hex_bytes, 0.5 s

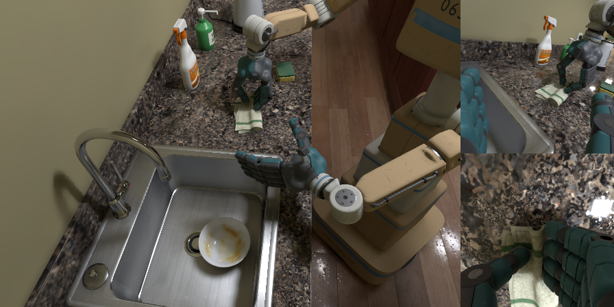R 22 746 891, -10 100 1, 99 10 -8, 20, tips 0 -24 180, 43 21 183, 14 21 183, -14 21 183, -43 21 183. L 65 658 570, -57 11 81, 78 -23 58, 156, tips 0 97 180, 43 -93 183, 14 -93 183, -14 -93 183, -43 -93 183. Camera 1650, -6 77 64, 100 8 0

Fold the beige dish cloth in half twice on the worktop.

7F97FB81A800800800DF48008008008008008008008008008008008008008008008038097FB800800800000800800800800800800800800800800800800800800800
